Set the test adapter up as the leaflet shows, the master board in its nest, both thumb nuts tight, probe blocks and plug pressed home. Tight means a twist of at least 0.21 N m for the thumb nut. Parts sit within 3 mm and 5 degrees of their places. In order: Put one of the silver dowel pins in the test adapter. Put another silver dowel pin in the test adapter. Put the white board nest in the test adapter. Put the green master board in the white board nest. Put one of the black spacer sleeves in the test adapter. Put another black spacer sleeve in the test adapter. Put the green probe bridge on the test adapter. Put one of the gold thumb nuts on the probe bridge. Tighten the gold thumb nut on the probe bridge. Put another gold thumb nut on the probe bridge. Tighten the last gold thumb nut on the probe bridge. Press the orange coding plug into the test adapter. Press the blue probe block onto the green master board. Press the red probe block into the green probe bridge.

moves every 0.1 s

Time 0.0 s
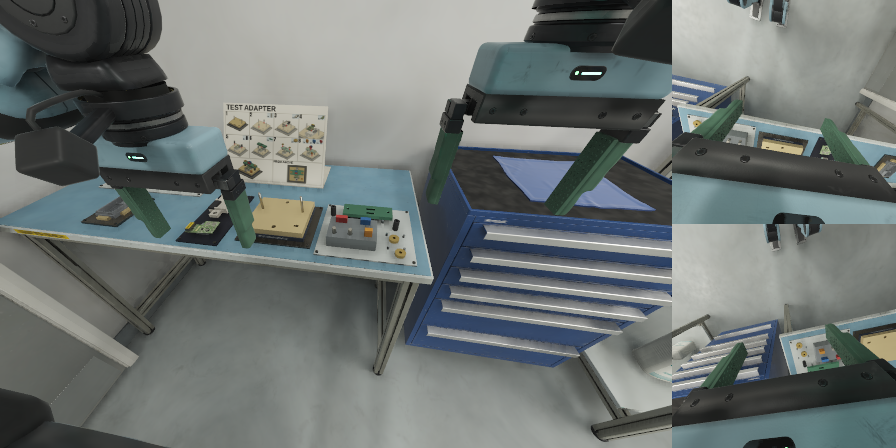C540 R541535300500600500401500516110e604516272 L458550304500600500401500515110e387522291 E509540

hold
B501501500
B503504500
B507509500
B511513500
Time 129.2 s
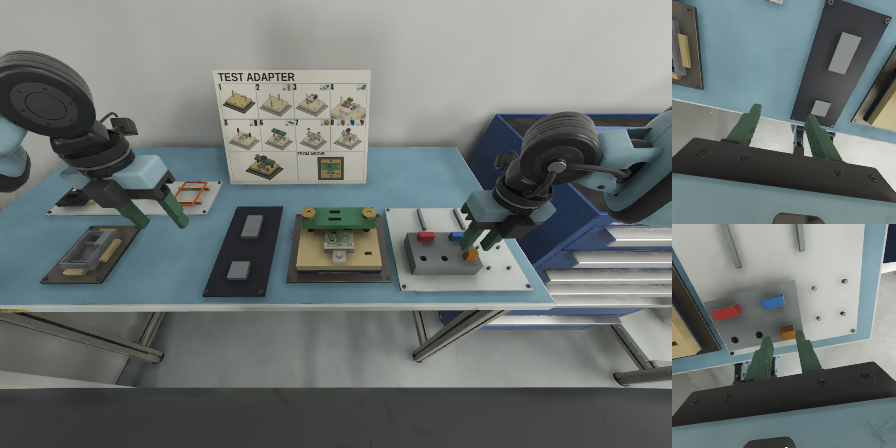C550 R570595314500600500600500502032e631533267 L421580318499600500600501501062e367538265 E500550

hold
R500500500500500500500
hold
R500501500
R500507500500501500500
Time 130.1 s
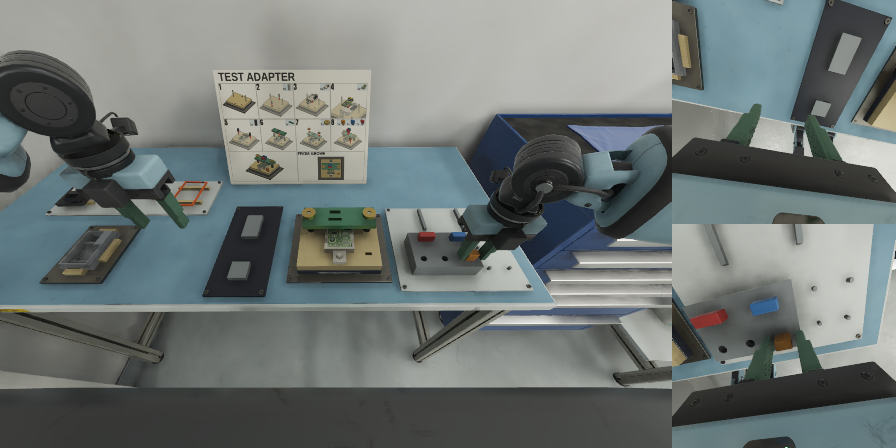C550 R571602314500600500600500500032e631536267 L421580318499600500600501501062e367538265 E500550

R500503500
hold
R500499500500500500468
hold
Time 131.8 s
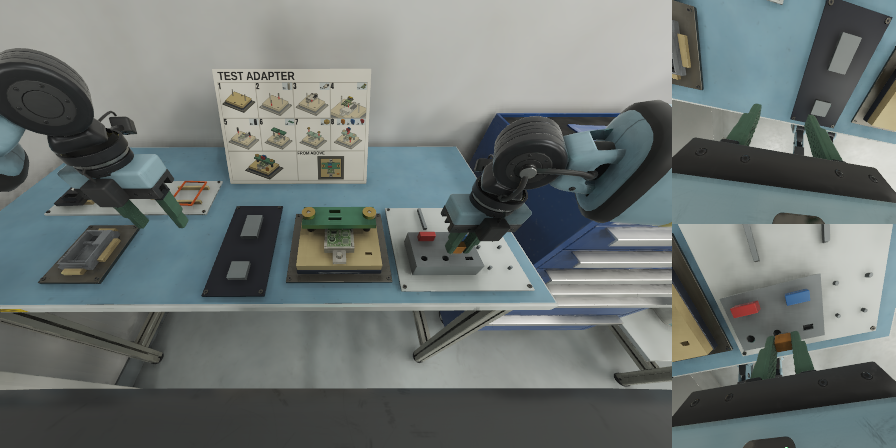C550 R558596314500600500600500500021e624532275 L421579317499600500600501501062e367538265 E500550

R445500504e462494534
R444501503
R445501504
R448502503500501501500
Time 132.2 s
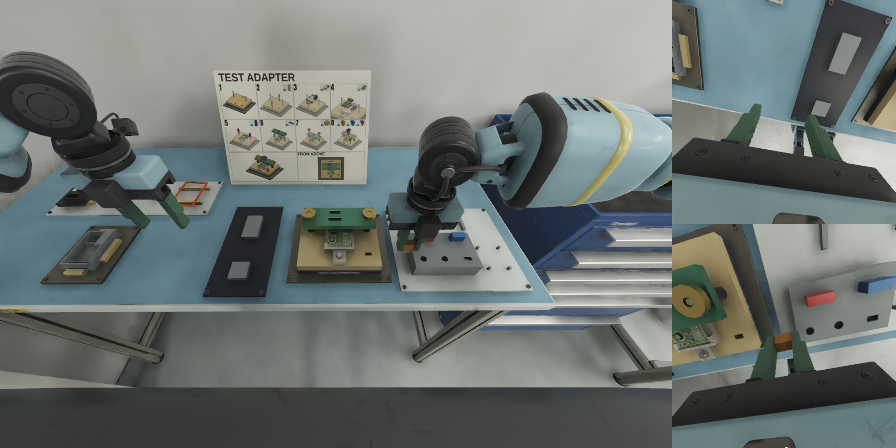C550 R534597317501600500600499500021e605531291 L421580318499600500600501501062e367538265 E500550

R452501503
R466504502
R482507502
R493506501
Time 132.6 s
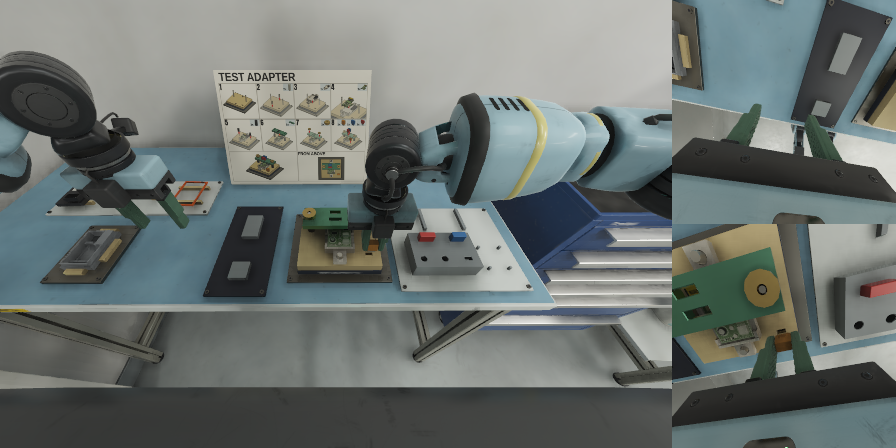C550 R519599318500600500600500499021e592533297 L422580318499600500600501501062e367538265 E500550

hold
hold
hold
R500501500
R500503500500500499500
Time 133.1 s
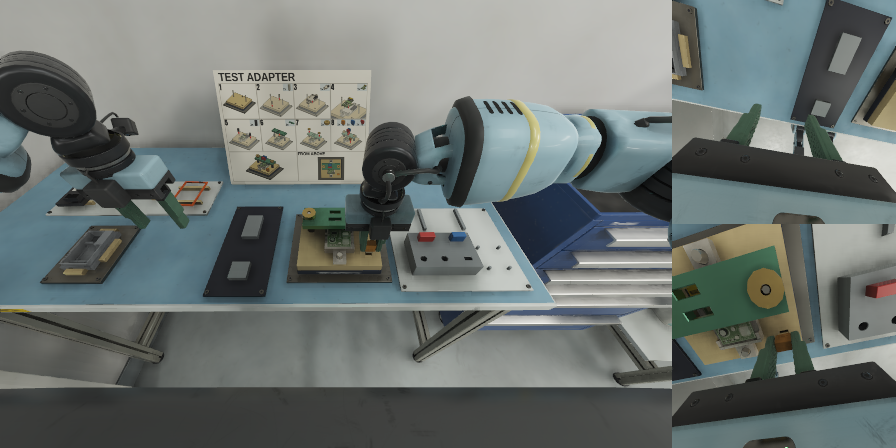C550 R518600318500600500600500499021e592533297 L421580318499600500600501501062e367538265 E500550

R500507500e497499501
R500510500
R500507500
hold
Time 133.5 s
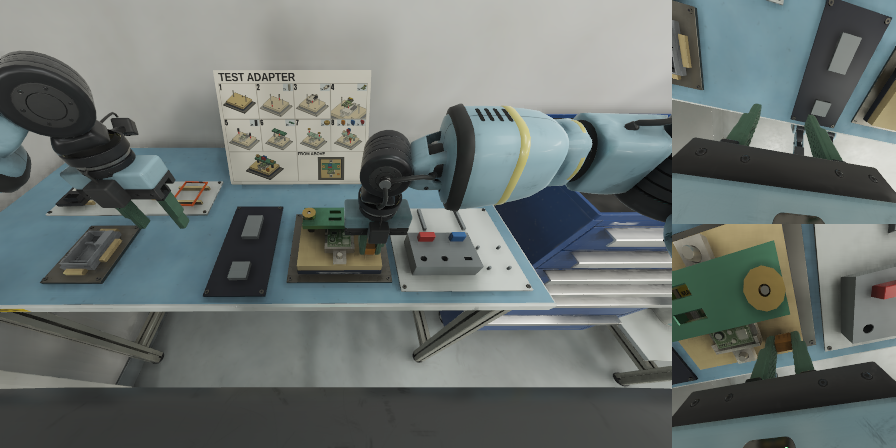C550 R518602318501600500600499500021e591533298 L421580318499600500600501501062e367538265 E500550

hold
R501506500
R501510500
R501510500500500500500
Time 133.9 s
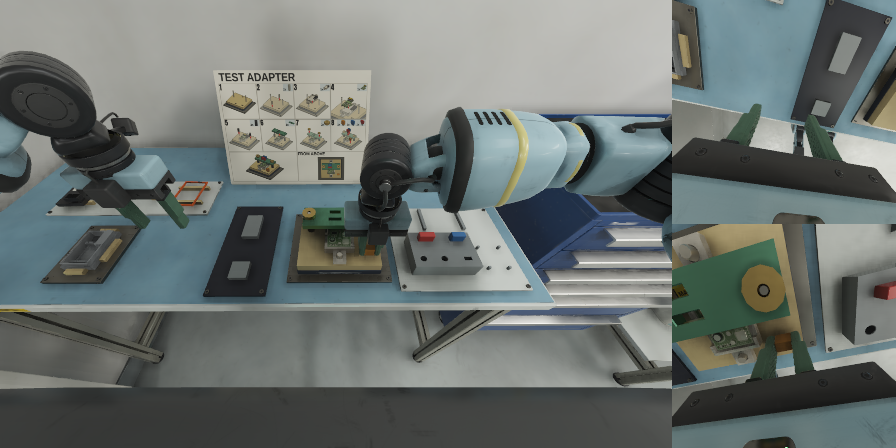C550 R518604318500600500600500500021e591534298 L421580318499600500600501501062e367538265 E500550

R500509501
R500507501500500500500
R501506501
R501503500
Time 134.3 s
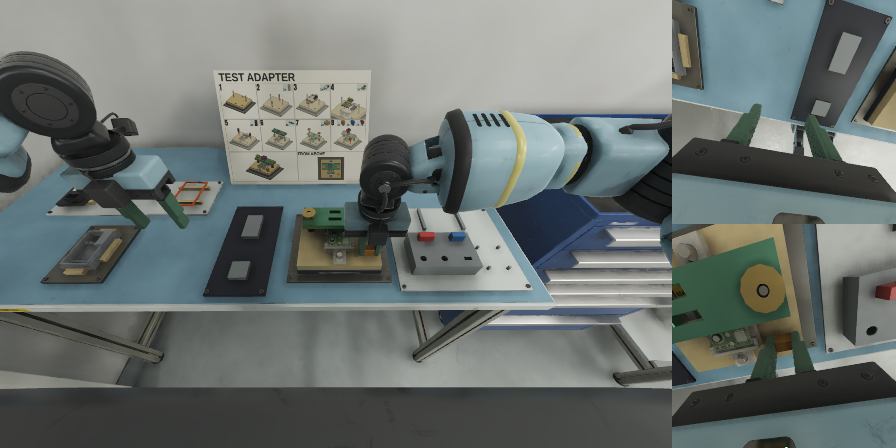C550 R518604318500600500600500500021e591534298 L421580318499600500600501501062e367538265 E500550

R501499500
R501498500
hold
hold
hold
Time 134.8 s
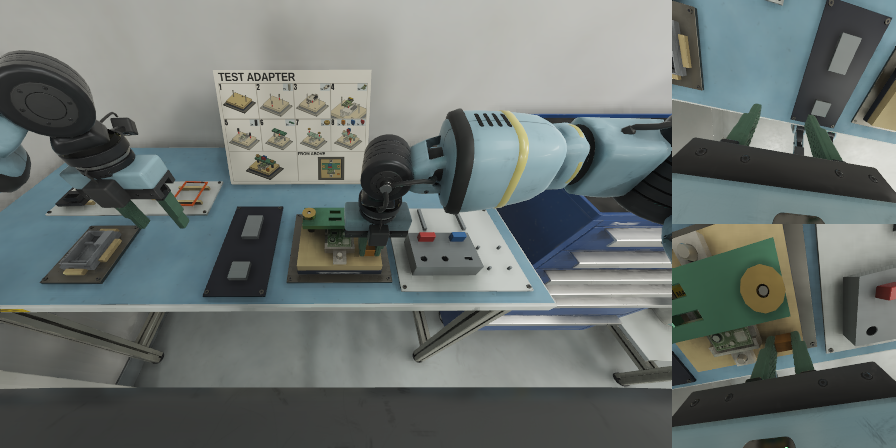C550 R518604317500600500600500500021e591534298 L421580318499600500600501501062e367538265 E500550

R501498500500500500515
R501498500500500500511
hold
R500500500
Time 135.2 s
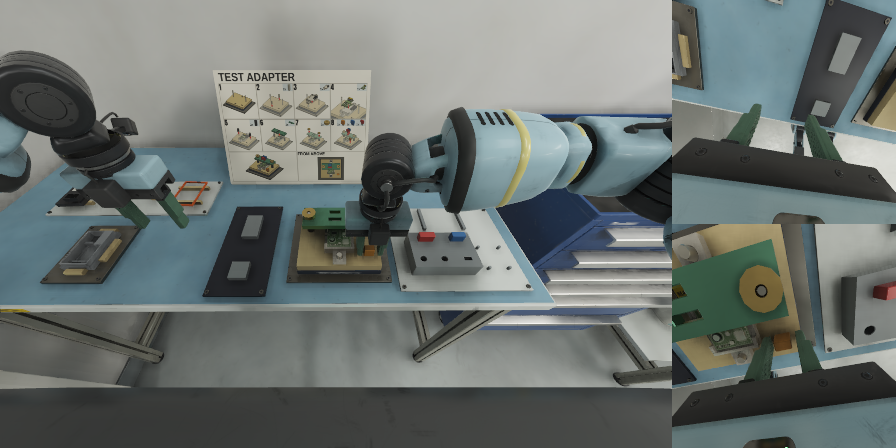C550 R518603318500600500600500500032e591534298 L421580318499600500600501501062e367538265 E500550

R500498501
R500490501
R502482500500500500508
R512480502
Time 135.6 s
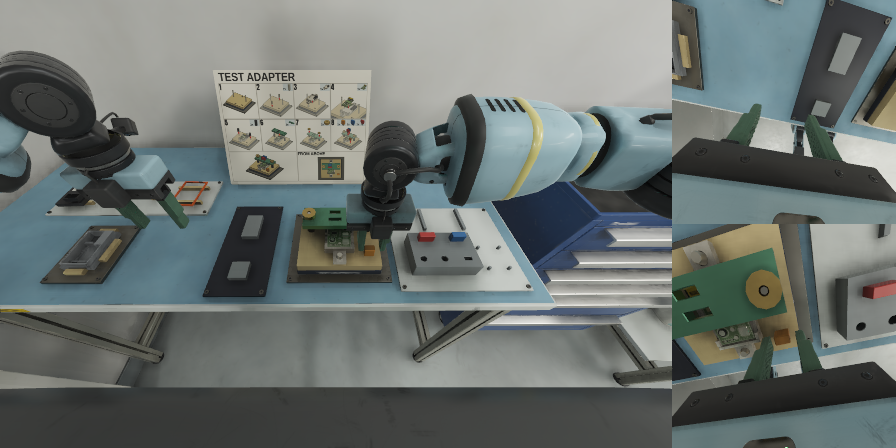C550 R519598318500600500600500500040e592532297 L421580318499600500600501501062e367538265 E500550

R526483504
R544491507
R556497509
R560501510e544501473
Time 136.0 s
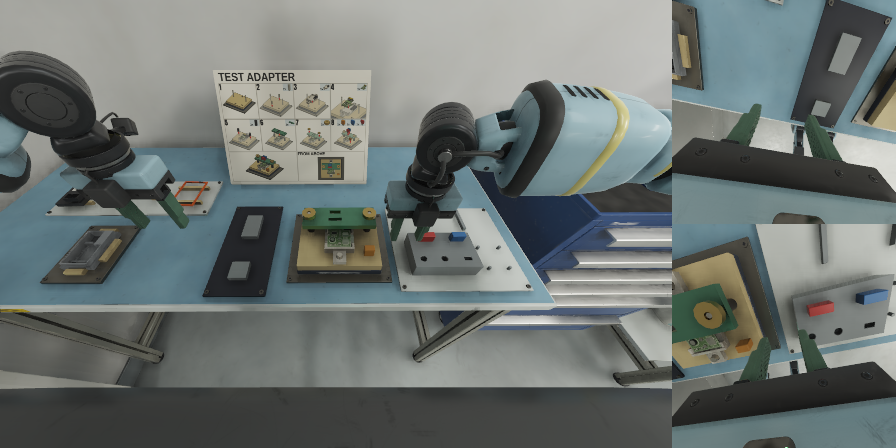C550 R539594321500600500600500500040e606531290 L421580318500600500600500501062e367538265 E500550

R560501511e539501472
R558499510e535504472
R554499509500499499500e529504474
R540505507e519505482
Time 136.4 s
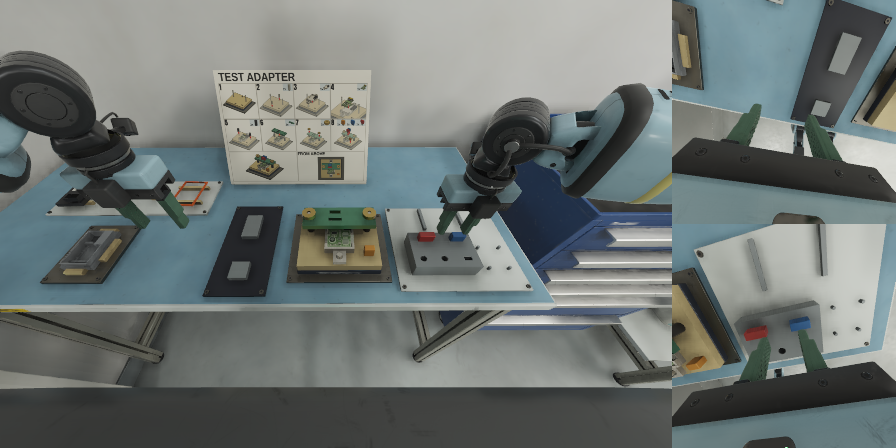C550 R564595325500600500600500500040e622532277 L421580318499600500600501501062e367538265 E500550

R523507506
R510506503
R502502501500500500500
hold
hold
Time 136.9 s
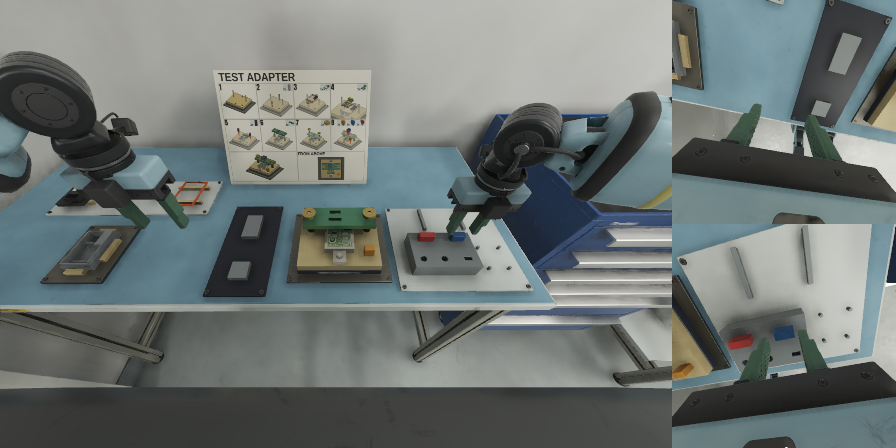C550 R568597326500600500600500501040e625534275 L421580318499600500600501501062e367538265 E500550

hold
hold
hold
R499499500
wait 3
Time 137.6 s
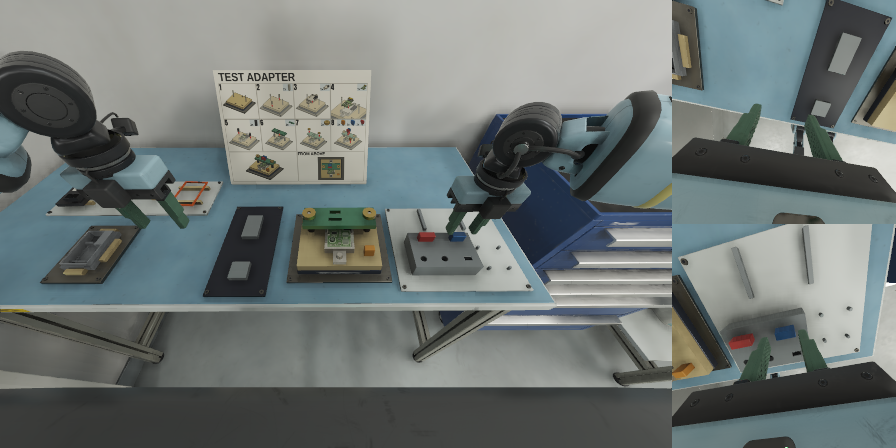C550 R568596326500600500600500501040e625534275 L421580318499600500600501501062e367538265 E500550

R501507500
R502514500
R502517500500501500500
R501515500
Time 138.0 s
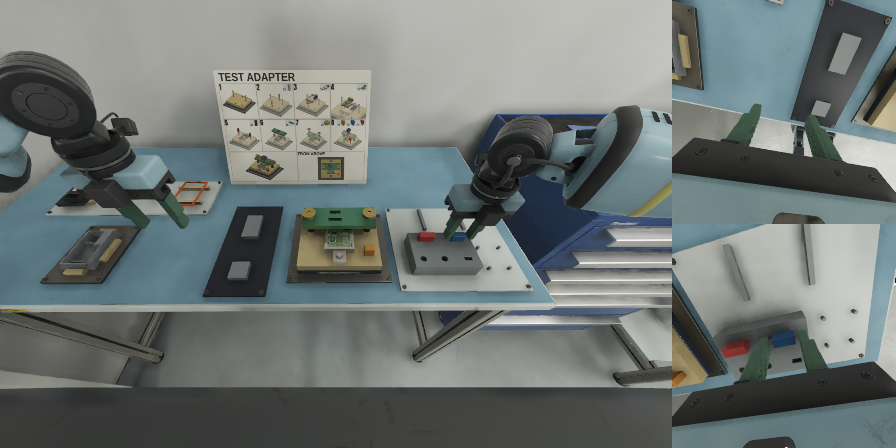C550 R568602326500600500600500500040e625536275 L421580318499600500600501501062e367538265 E500550

R500509499
hold
R501500500
R501500500500500500460
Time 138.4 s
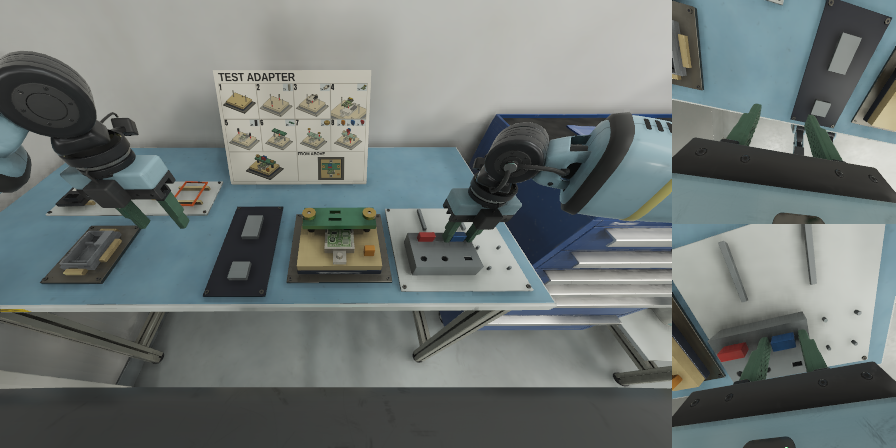C550 R568603326500600500600500500040e625537275 L421580318499600500600501501062e367538265 E500550

hold
hold
hold
R500499500
R500494500
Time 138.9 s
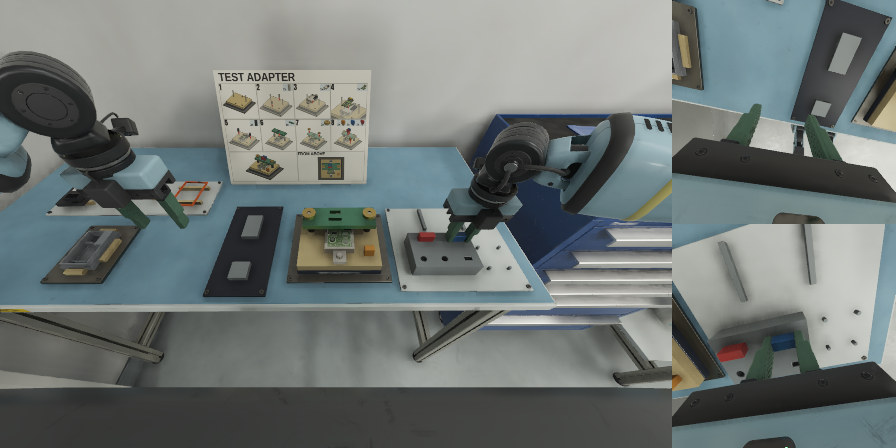C550 R568603326500600500600500500029e625537275 L421580318499600500600501501062e367538265 E500550

R500489501
R500487501
R500489500
R500494499
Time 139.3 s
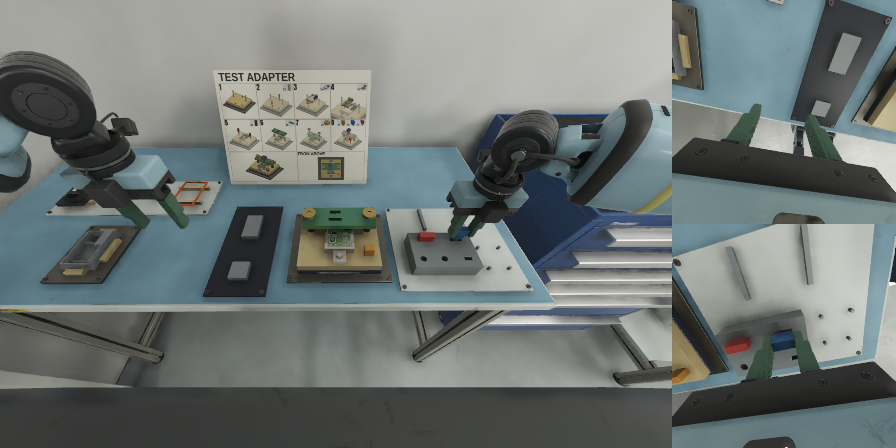C550 R568598326500600500600500500029e625535275 L421580318499600500600501501062e367538265 E500550

R500498500
hold
hold
R500489500
